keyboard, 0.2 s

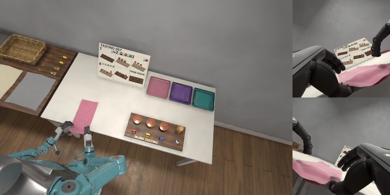R -330 1214 321, -32 57 76, 13 -77 63, 40, tips 15 19 124, 21 75 125, 4 75 125. L -442 1213 347, 60 56 57, -13 77 -63, 40, tips 15 -19 124, 21 -73 125, 4 -75 125. Base. Camera 2051, 9 89 46, 100 -10 0

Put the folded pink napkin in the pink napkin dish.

R> a1 f1 w3 x6 thumb 0 3 0 index 0 -2 0 middle 0 -2 0 L> f1 w2 thumb 0 1 1 index 0 -2 0
